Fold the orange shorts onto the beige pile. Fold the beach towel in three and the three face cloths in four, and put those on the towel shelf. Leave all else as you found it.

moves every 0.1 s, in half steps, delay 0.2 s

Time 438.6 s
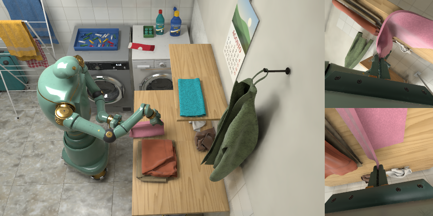C552 R511874502555583502494501600003e425835455 L452869500596506472524536590004e378885581

R499514524498496505500 L493518520469492508500e479510502
R499512524497496503500 L494516522469492508500e477510501
R498512522497496503500 L493516520469492508500e484508504
R498514522498496505500 L495516519469492508500e493504505
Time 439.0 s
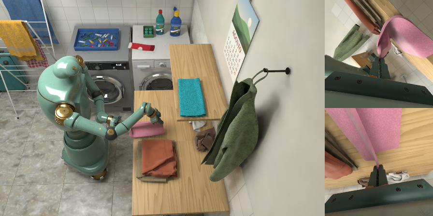C552 R511877507551586503491502600003e426835460 L452873504597506476517556581004e376886582

R498514522 L495516519469492508500e489506505
R497514523499496503500 L493516520469490508500e481506501
R498518520499498503500 L493522520469490508500e484506502
R498522520 L494528518466490507500e491504504
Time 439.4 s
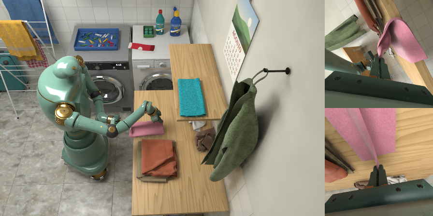C552 R510881512548588502489503599003e427836464 L451877509598506481509573568004e373888583

R499524520 L494532518464490508500e488506503
R501524519 L494532518464490508500e487504501
R501522519 L494532518464490508500e493502503
R499522518 L492530516464490508500e497502503
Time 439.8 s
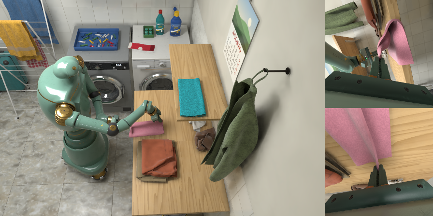C552 R510885516547588502488504599003e427837468 L450883513599507486500587549004e371889584

R499524520 L493530516463490509500e495502504
R501522517 L493526516466490507500e489504500
R501512513 L496516510478494505500
L494508502
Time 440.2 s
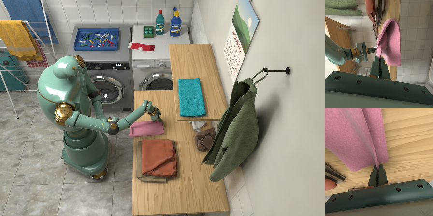C552 R510891520546589502488504599003e427839472 L449890516599510492492597524004e370889584

hold
hold
hold
R500498500499500498517 L496498500498500501514
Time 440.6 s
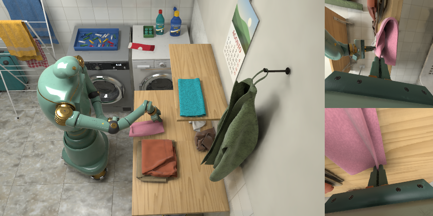C552 R510892521547588502488504599003e427840474 L449892517599511494490598515004e369889584

L496498500498500501508
hold
hold
R500500500500500500520 L500500500500500500512
hold
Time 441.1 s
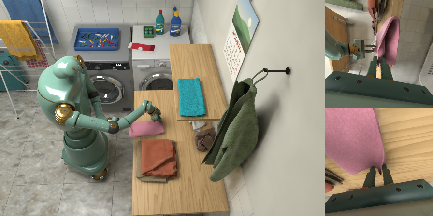C552 R510892521547588502489504599020e427840474 L449892517599511494490598514012e368889584

hold
hold
R496494500 L496498500
R491480499 L487498501498502501500
R488466498500500500503 L478500500496504502504
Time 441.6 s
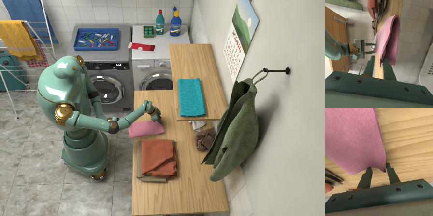C552 R510892521547588502489504599040e427840474 L449892517599511494490598514024e368889584

R488460498 L475500502496504502500
R488462498 L475500502496504502500
R488462498 L477500503494504500500
R486464497502502499503 L479500502494504502500
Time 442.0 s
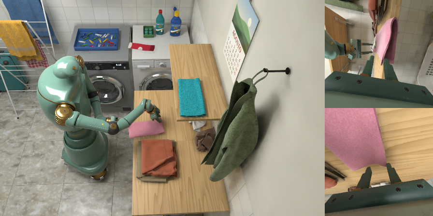C552 R508887521547588502488504599043e428838471 L445892517599512491489599513028e366890586

R480474489511510495500 L484500502496504502500
R473484481519518494500 L490502502499504503507
R469488478523522493500 L493502499499504503500
R471488477524524490500e480508441 L495502498497504503504
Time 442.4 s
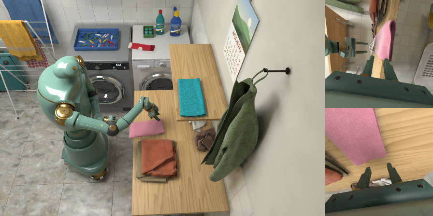C552 R504879519549587504493499600046e426838463 L441893518598513488488599509028e363892589

R471488477524524490500e479510444 L494502500496504502500
R469488478523522493504 L493502503496504502504
R469490478523522493500 L493504503499504503500
R469488478522522491500 L494502500499504503505
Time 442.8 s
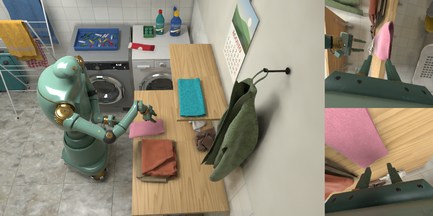C552 R499877515556583509508484598046e423839453 L440893517598515485487599508038e363892590

R469488478522522491500 L494502500497504503500
R469488478524522490500 L494502500497504503504
R469488478525524492500 L494502502497502503500
R471486477523524493504 L494502500496502502504
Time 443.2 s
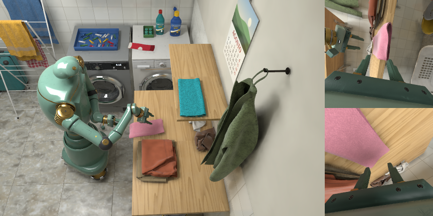C552 R492875510562577513522467592050e418842444 L439894517597516482485599507047e362892592

R472486479522522491500 L494502500496504502500
R472486479522522491503 L492502501499504503504
R471488477522522491500 L492502501499504503500
R467492477522520491503 L494502500497504503503
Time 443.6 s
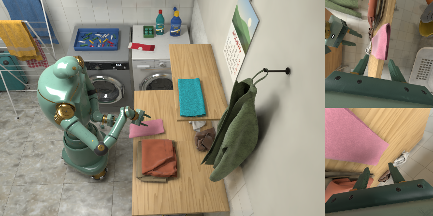C552 R486872505570570515534449579054e411845436 L437895518596518479483598505055e362893594

R457506481524516490500 L497504499
R450516484529512490500 L499506498500500500503
R445520486530508490500 L500506496
R445520486529508490505 L500504496
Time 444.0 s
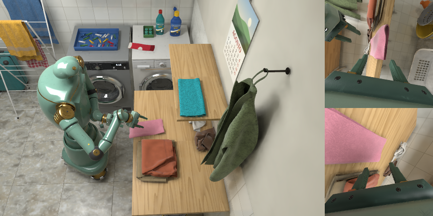C552 R479871501576563516540434564058e404848429 L436896518595519476481598504062e361893595

R444522484529508490500 L499504498
R446520483529508490500 L499506498500500500505
R443520482528508489500 L500506496
R443518482528508489505 L500506496500500500503
